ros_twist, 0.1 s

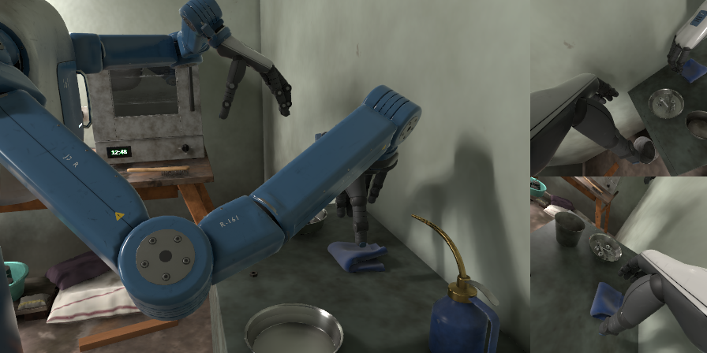R 743 -226 96, -1 0 -100, 15 99 0, 127, tips 21 -9 176, 29 139 178, 6 141 178, -18 139 173, -40 142 149. L 601 114 286, 0 0 -100, -100 0 0, 136, tips 21 15 175, 30 -149 177, 6 -149 178, -18 -150 173, -40 -147 146. Camera 406 -1038 471, 18 94 -30, 98 -19 -2

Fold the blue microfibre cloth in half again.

right_twist: {linear: {x: 0.005, y: 0.013, z: -0.007}, angular: {x: -0.07, y: 0.09, z: -0.82}}
right_gripper: {position: 0.110}
right_thumb: {thumb_x: 0.001, thumb_y: 0.037, thumb_z: -0.001}
right_index: {index_x: 0.000, index_y: -0.034, index_z: -0.001}
right_middle: {middle_x: 0.000, middle_y: -0.038, middle_z: 0.000}
right_ring: {ring_x: 0.000, ring_y: -0.036, ring_z: 0.000}
right_little: {little_x: 0.000, little_y: -0.023, little_z: 0.008}
left_twist: {linear: {x: 0.000, y: -0.001, z: 0.000}, angular: {x: 0.00, y: 0.00, z: 0.00}}
left_gripper: {position: 0.136}
left_thumb: {thumb_x: 0.000, thumb_y: 0.000, thumb_z: 0.000}
left_index: {index_x: 0.000, index_y: 0.000, index_z: 0.000}
left_middle: {middle_x: 0.000, middle_y: 0.000, middle_z: 0.000}
left_ring: {ring_x: 0.000, ring_y: 0.000, ring_z: 0.000}
left_little: {little_x: 0.000, little_y: 0.000, little_z: 0.000}
